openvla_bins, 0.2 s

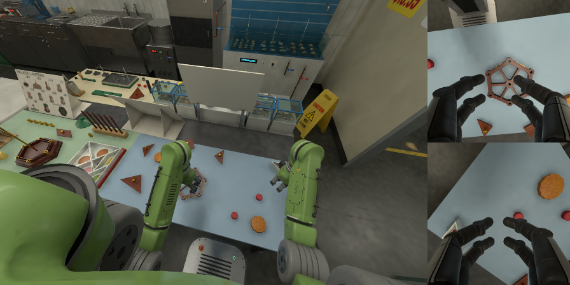R 303 190 692, 0 61 79, -84 43 -33, 15, tips 18 -16 147, 18 15 146, -18 15 146, -18 -15 147. L -118 189 674, 0 61 80, -93 -30 23, 44, tips 19 31 147, 18 -30 146, -18 -30 146, -18 30 147. Base. Camera 1658, 0 -61 -79

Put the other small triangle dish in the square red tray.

133 123 138 128 128 128 30 128 128 128 128 128 128 128 128 128 128 128 128 145 139 129 128 144 148 94 128 128 128 128 128 128 128 128 128 128 128 128 128 128 128
